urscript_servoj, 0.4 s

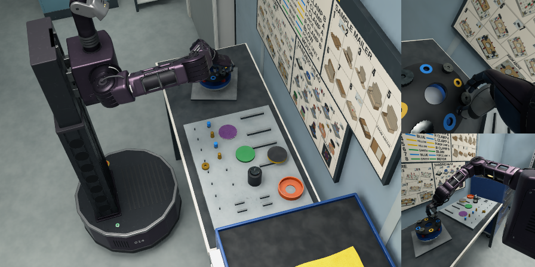R joints 103 14 -121 99 -123 58 -83, 539 30 120, 0 0 -100, 100 9 0, 38, tips 13 14 105, 20 65 106, 5 65 106, -9 34 56, -18 33 50. Torso joints 592. Base. Camera 129 -1400 1577, 12 61 -78, 96 -28 -7
servoj([1.7972, 0.2389, -2.1137, 1.7216, -2.1531, 1.0038, -1.4568])
rq_move(134)
set_thumb([0.013, 0.014, 0.105])
set_index([0.020, 0.065, 0.106])
set_middle([0.005, 0.065, 0.106])
set_ring([-0.009, 0.034, 0.056])
set_little([-0.018, 0.033, 0.050])
set_torso([0.592])
set_base([0.000, 0.000, 0.0000])

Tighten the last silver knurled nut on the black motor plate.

servoj([1.8435, 0.3276, -2.2265, 1.6587, -1.8840, 0.4663, -2.2926])
rq_move(146)
set_thumb([0.013, 0.016, 0.105])
set_index([0.020, 0.062, 0.105])
set_middle([0.005, 0.063, 0.106])
set_ring([-0.009, 0.034, 0.055])
set_little([-0.018, 0.032, 0.050])
set_torso([0.593])
